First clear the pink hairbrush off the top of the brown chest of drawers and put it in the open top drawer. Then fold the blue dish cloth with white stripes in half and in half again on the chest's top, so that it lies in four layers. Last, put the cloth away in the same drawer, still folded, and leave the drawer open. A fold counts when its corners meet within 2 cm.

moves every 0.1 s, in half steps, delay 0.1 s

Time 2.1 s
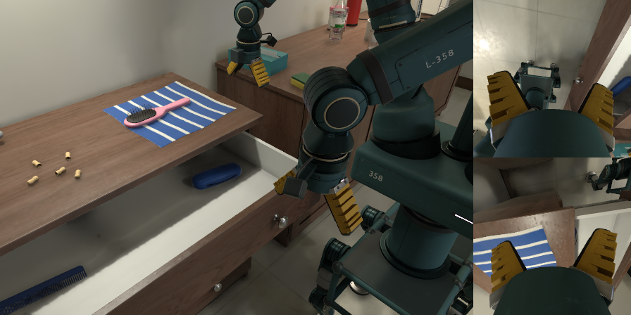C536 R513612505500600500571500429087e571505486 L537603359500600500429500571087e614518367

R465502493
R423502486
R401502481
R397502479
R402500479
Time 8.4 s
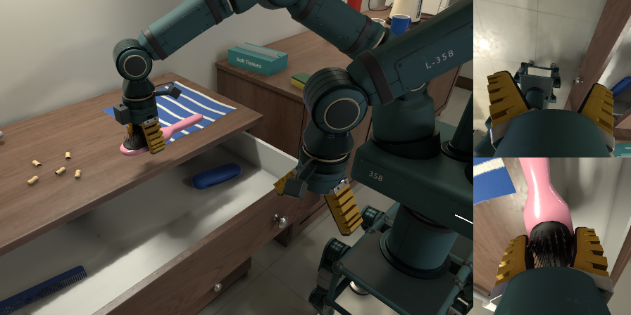C536 R454617426500600500571500429060e526537456 L538603359500600500429500571087e614518367

R529500392
R529508396
R524530411
R521556427
R512576458
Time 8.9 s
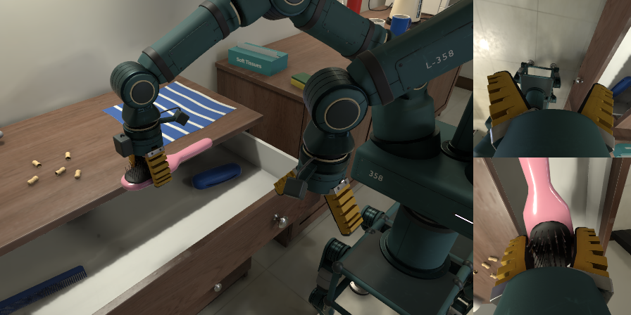C536 R461618401500600500571500429060e527539442 L538603359500600500429500571087e614518367

R504586482
R501590498
R499592502
R500592500
R500592500499500502500
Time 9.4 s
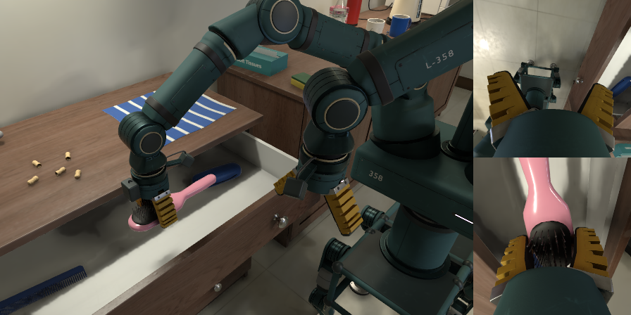C536 R463641393501600500571500429060e522551436 L538603359500600500429500571087e614518367

R499590502
R499590502
R500582500
R500568500
R500550500
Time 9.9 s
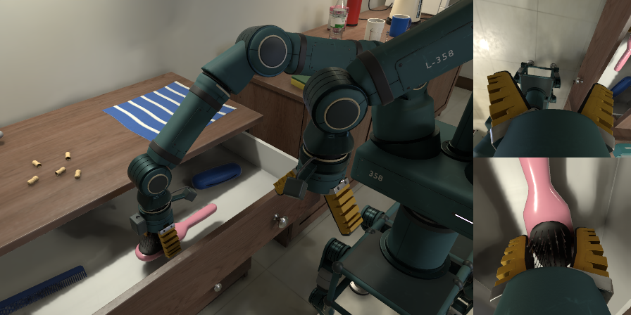C536 R463665393500600500571500429060e518566432 L538603359500600500429500571087e614518367

R500536500500500500520
R500518500
hold
R500504500
R500500500
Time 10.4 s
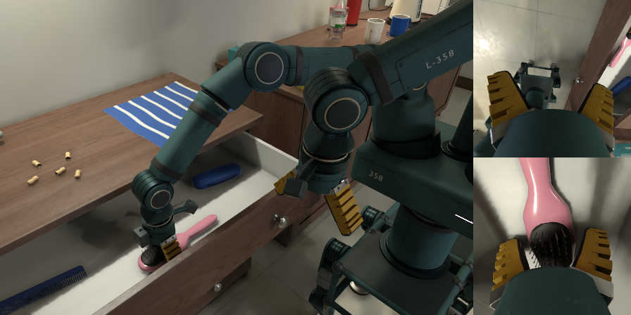C536 R463673394500600500571500429079e517572431 L538603359500600500429500571087e614518367

hold
hold
hold
R500462500
R500422500
R500392500
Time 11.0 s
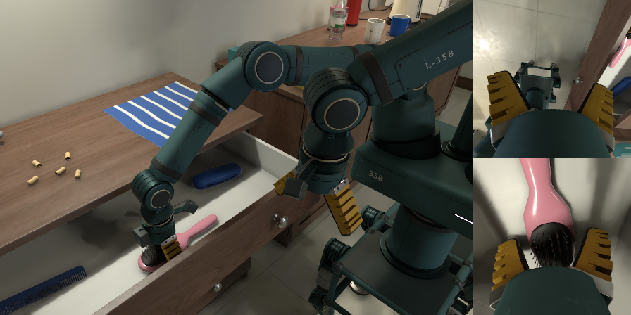C536 R463671394500600500571500429079e518570432 L537603359500600500429500571087e614518367

R502388501
R500386500
R498384499
R499384502
R498388508500498500497
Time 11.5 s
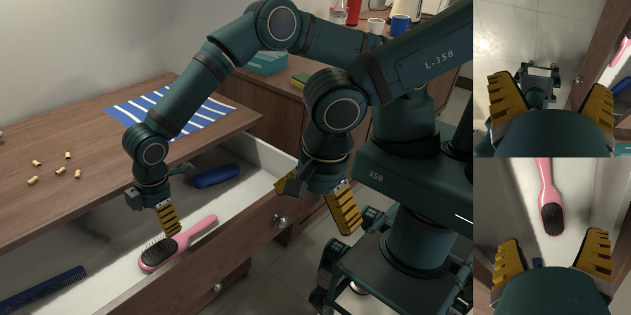C536 R463642394500600500571500429079e523550436 L538603359500600500429500571087e614518367

R494404525503494499500e517456533
R488422549504486499500 L498500506502498501497
R483450572504474499500 L484504537506486500500
R481470586506466500492 L467508569515474500493
R478490600509462499500 L459510588517470499500
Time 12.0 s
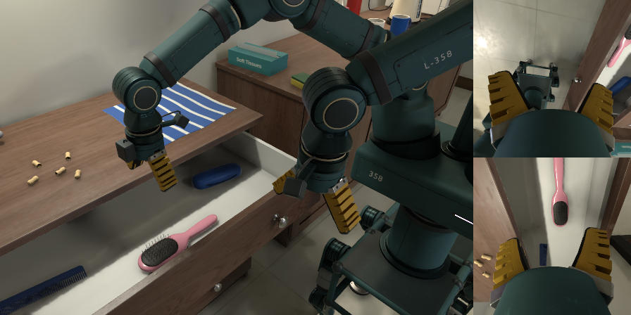C536 R461620401499600502576502435077e527538445 L537603360500600501428499570086e613519367

R476498608509462499496 L458508590519468500497
R476498608506462500500 L460508590518468502500
R476498608508462501496 L460508590518468502495
R478498608508462501500 L458510590518468502500
R478500608508462501495 L459510588519468500496
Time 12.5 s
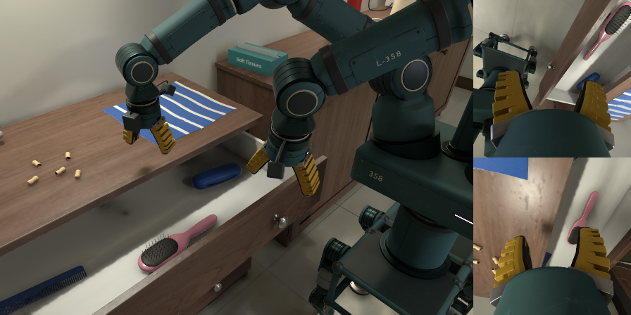C536 R455617427498600507593505464067e527536458 L527606382497599516412490546075e604523375

R475498610508460501500 L458510590521468500500
R475498610508460501496 L458508590520468502496
R476498608508462501500 L459508588518468502500
R476498608508462501495 L458508590518468502495
R475498610508462501500 L460510590518466502500
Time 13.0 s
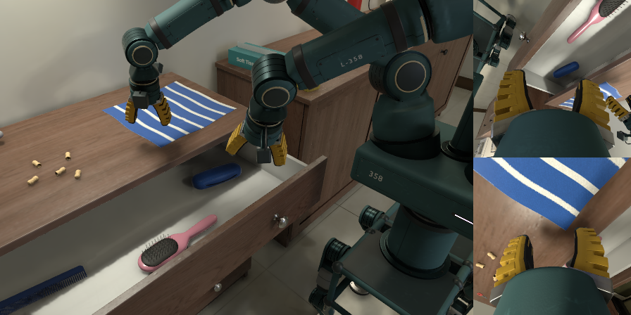C536 R448617458494599514600506502060e527536470 L515608407489594532402484514068e597528383

R475500610508460501496 L458510590518466502495
R476500608508460501500 L458510590521468500500
R476498608508460501495 L458510590521468500495
R476498608508462501500 L460508586518468502500
R477498610506462500495 L459508588518466502496
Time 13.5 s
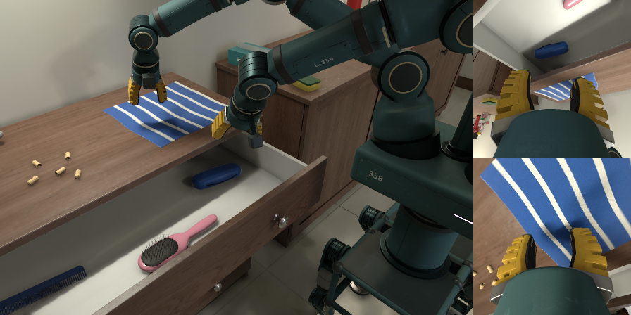C536 R442617486488598517593505537051e527540481 L504611431478588543403485482058e591535393

R478500608506462500500 L459508588518466502500
R475500610508460501495 L458510590518466502495
R476500608508460501500 L459508588518468502500
R478498600508464501500 L459510588518468502495
R487498565506478502500 L459510588518468502500
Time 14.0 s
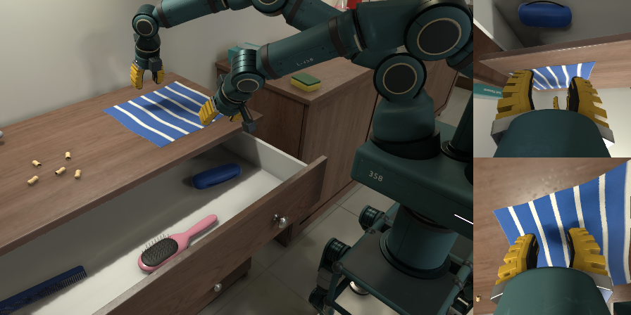C536 R436616512482597518577502564045e526551493 L494613452465581547412489454052e586544408

R495500523 L459510588518468502494
L458508585518468502500
R499500497500500500500 L459508581518468504500
L474506555512480502500
L491502522
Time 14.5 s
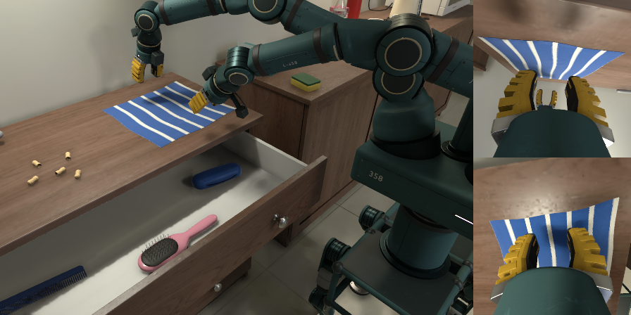C536 R433616523479596518567500574045e525555496 L483615476450572548430499428045e584559425

R501498496
L499498497499500502500
R500506500 L498504499
R499530497 L492530506
R497558497500498500500 L486558512500498500500
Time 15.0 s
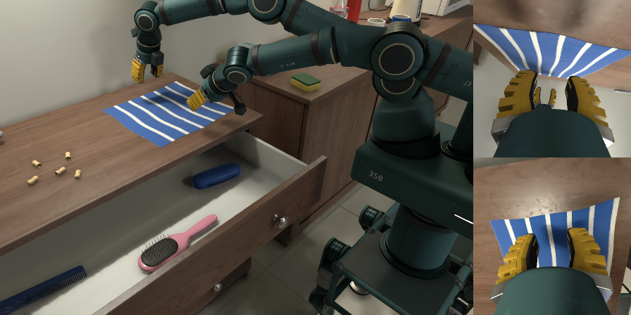C536 R433616523479596518567500574045e525555496 L481616479448571548433500426045e584562427

R497572497 L483572513
R499568497 L486568512
R499550497 L492550506
R500536500 L495538503
R500520500 L497520501
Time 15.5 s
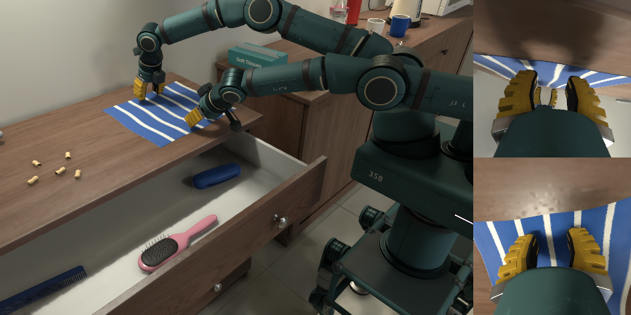C536 R433632522479596518567500575045e523562496 L478631482448571547433500425045e581581430

R500506500
hold
hold
R500506500500500500490 L500508500500500500490
R500504500500500500490 L500506500500500500490
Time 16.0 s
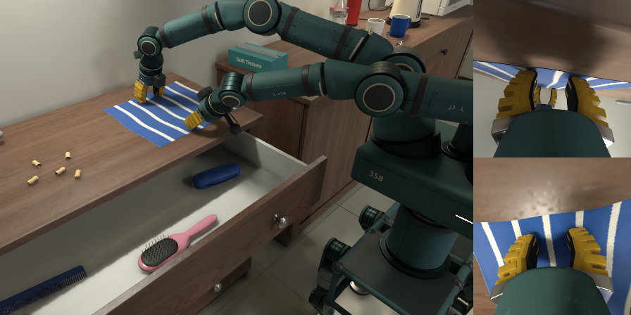C536 R433633522479596518567500575045e522563496 L478632482447570547433500425045e581583430

R498504499500500500490 L500506500499500497490
L500506500499500497490
L501508503500500500490
R500506500500500500490 L501508503500500500500
R500506500500500500490
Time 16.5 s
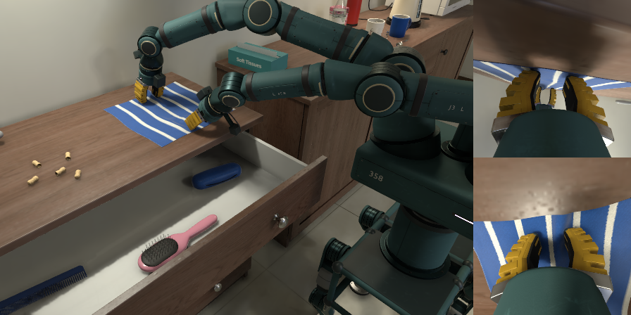C536 R433633522479596519567500575037e522563496 L478632482447570547434500425037e581583429

R500506500498500499495 L502508501499500497496
hold
hold
hold
R498506499501500498490 L500508500500500500490
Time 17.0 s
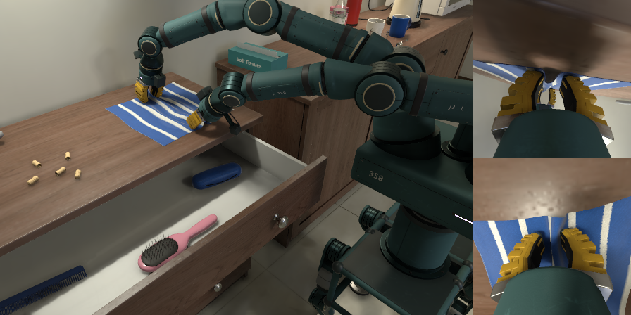C536 R433633522479596518567501575027e522563496 L478632482447571547434500425028e581583430

hold
hold
hold
R500506500500500500490 L499508502499500497490
R500506500500500500490 L499508502499500497490
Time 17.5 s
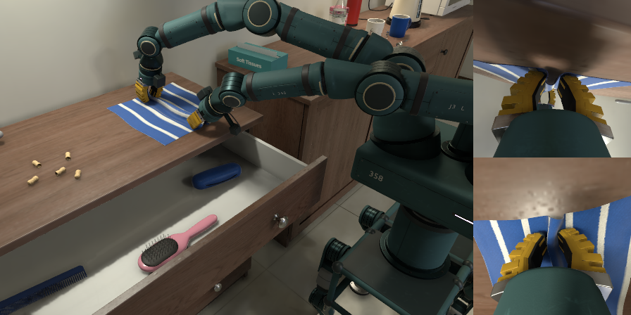C536 R433633522480596518567500575019e522563496 L478632482447570547434500425020e581583430

R499504502500500500494 L501508503500500500494
R498506499500500500494 L501508503500500500494
R498506499500500500494 L501508503501500498494
hold
L500508500
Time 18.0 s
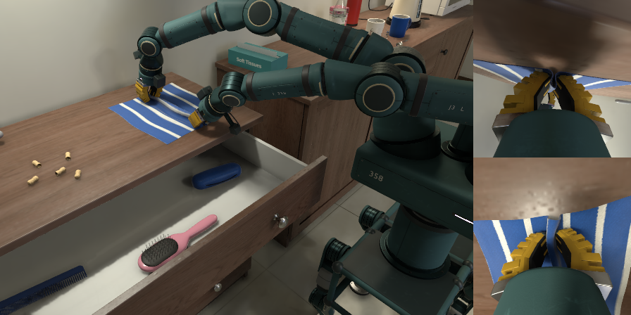C536 R433633522479596519567500575008e522563496 L478632482447570547434500425006e581584430

R500504500
hold
hold
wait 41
L500506500
R500502500
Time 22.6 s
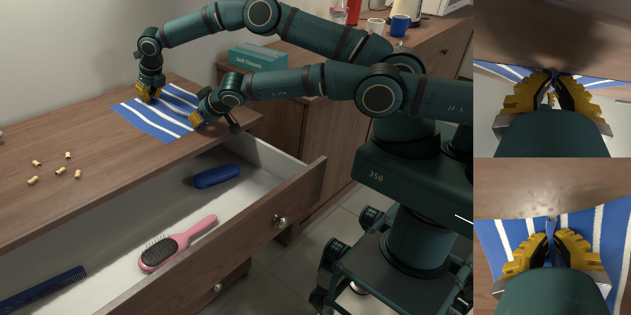C536 R433633522479596519567500575005e522563496 L478632482447570547434500425006e581584430

hold
hold
L502506501500502500511
hold
hold
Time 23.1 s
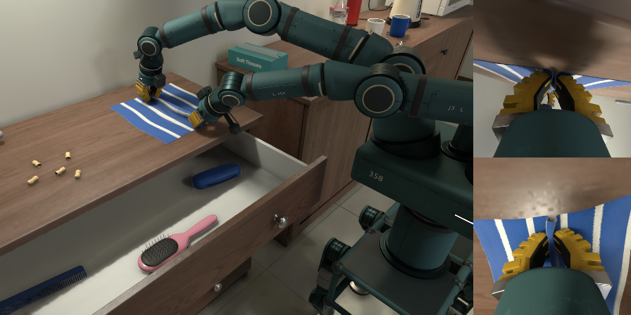C536 R433633522479596519567500575005e522563496 L478632482447570547434500425005e581584430

hold
hold
hold
L500504500498500499491
L500504500498500499491
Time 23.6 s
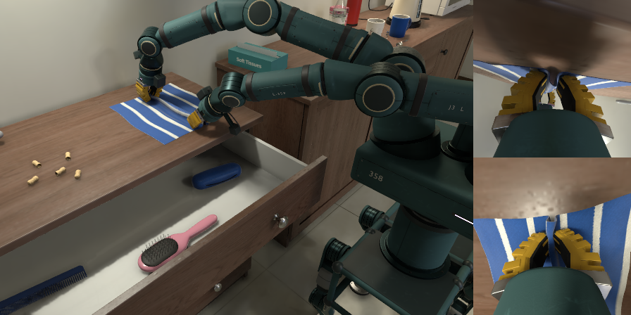C536 R433633522479596518567500575005e522563496 L478632482447570547433500425018e581583430

L501504503501500498491
hold
L500506500500500500492
L500506500500500500495
L502506501500500500495
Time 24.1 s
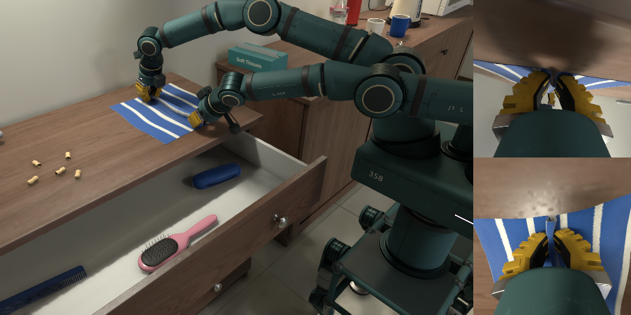C536 R433633522479596518567500575005e522563496 L477632482447570547434500425010e581584430

hold
hold
hold
L500506500499500497500
hold
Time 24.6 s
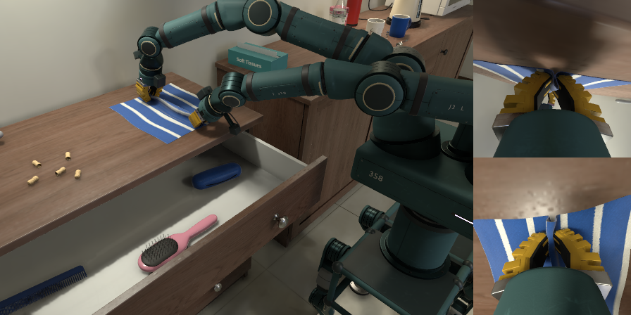C536 R433633522479596518567500575005e522563496 L478632482446570547434500425003e581583430

hold
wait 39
R498502499500500500511
hold
hold
hold
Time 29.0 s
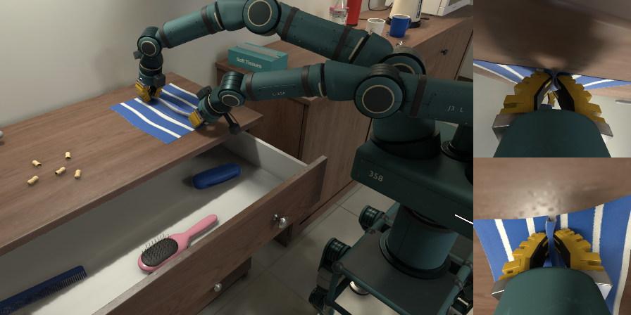C536 R433633522479596518567500575007e522563496 L477632482447571547434500425003e581584430

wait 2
R499502502500500500491
R499502502500500500491
R500502500500500500491
R498502499500500500492
R498502499500500500495
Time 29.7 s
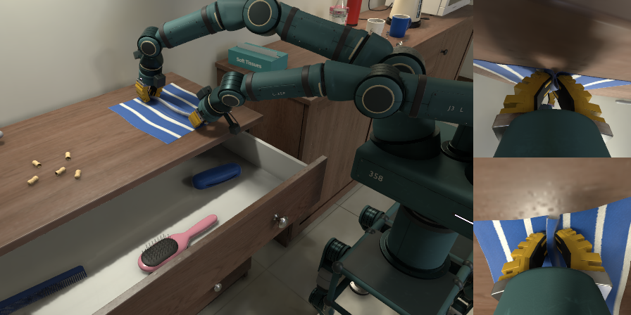C536 R433633522479596518567500575011e522563496 L477632482447571547434500425003e581584430

R500502500500500500495
R500502500500500500495
hold
hold
hold
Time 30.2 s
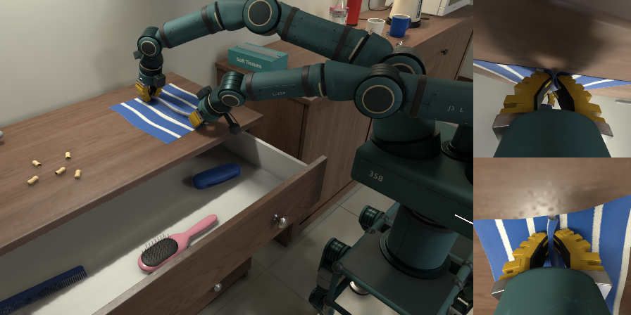C536 R433633522479596518567500575004e522563496 L477632482447571547434500425003e581584430

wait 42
R498498499 L502502501
R498494499 L502496501
R500486500 L500488500
R501478498 L501480498
R501470496 L502470494
R501466490 L501464490
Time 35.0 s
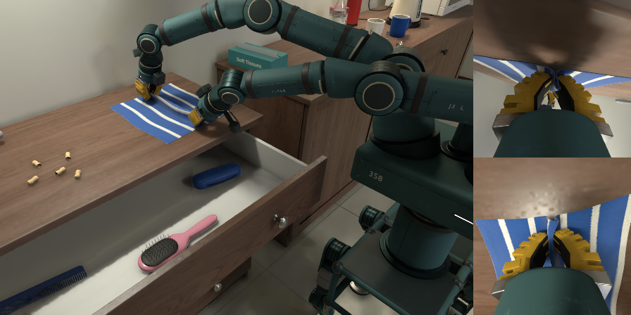C536 R433631522479596518567500575004e523561496 L478630482447571547434500425003e581582430

R504458482 L502456482500502500500
R507452473500502500500 L503452472
R509450465 L505450459500502500500
R510450457500504500500 L505450451500504500500
R510448449 L506448443
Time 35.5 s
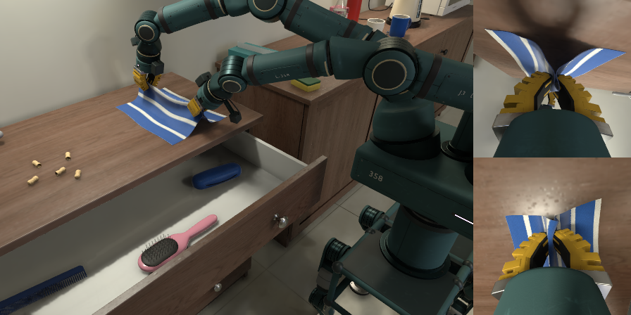C536 R434620517479596519567500574004e525552494 L478619476448571547433500426003e582567426

R510448442501504498500 L506446437500504500500
R511450445 L507450439
R510454449500504500500 L506456443501504498500
R510458455 L505460451
R508462461498502499500 L505460458500504500500
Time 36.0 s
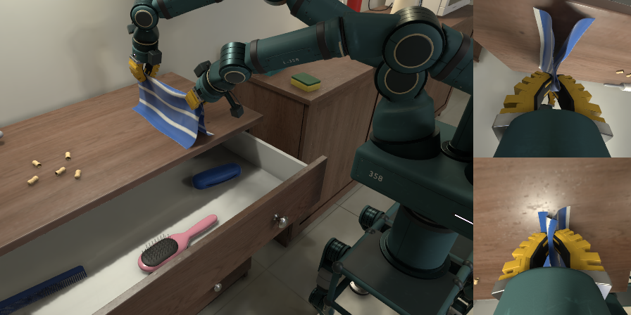C536 R437607503480596520570500572004e529541488 L480606461449571549431500428003e584552414

R505468470498502499500 L504466468
R503472478 L502472475
R502478486 L501478484
R502484492 L501484490
R501492496
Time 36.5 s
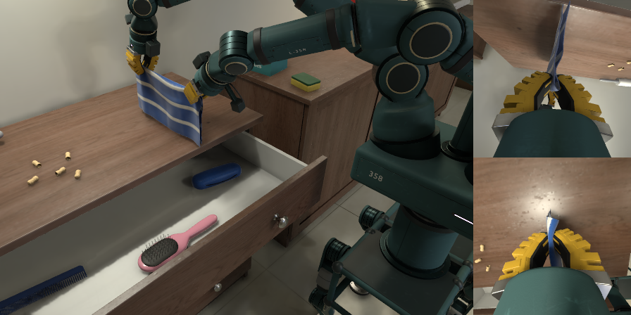C536 R439598495480596519571500571004e531536485 L481598453450571550429500429003e586546409

hold
L500500500
hold
hold
hold
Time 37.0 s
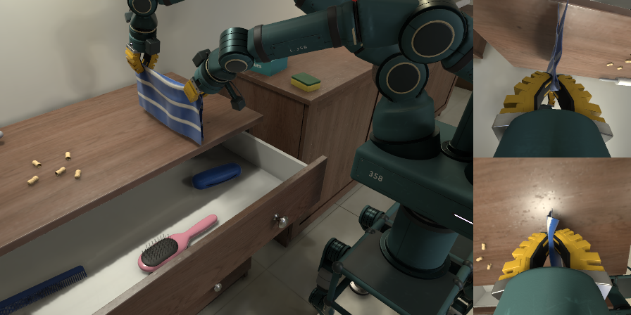C536 R439597495480596519571500571004e531535484 L481597452450571550429500429003e586545409

hold
hold
hold
hold
hold
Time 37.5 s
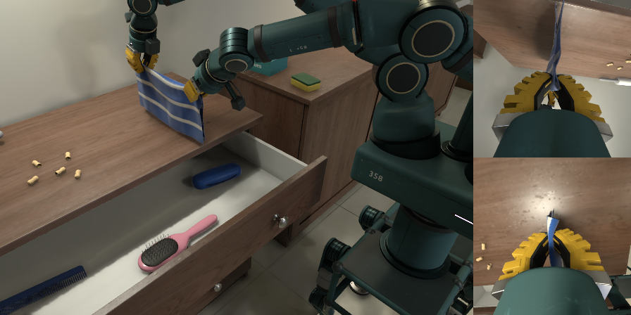C536 R439597495480596519571500571004e531535484 L481597452450571550429500429003e586545409

hold
hold
hold
hold
R513508513496500505500e517488520 L513508513494500504500
